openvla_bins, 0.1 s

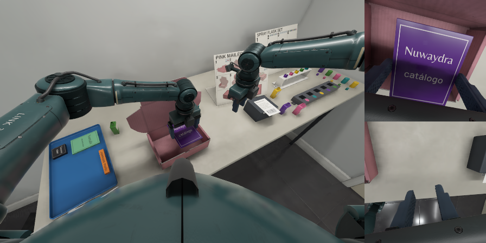R 228 -63 570, 14 57 81, 75 -60 29, 34. L 9 38 605, 0 64 77, 88 -36 31, 104. Base. Head 0 50. Camera 598, 0 -64 -77

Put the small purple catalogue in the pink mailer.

128 128 128 128 128 128 79 127 130 132 128 128 128 224 128 128 128 128 128
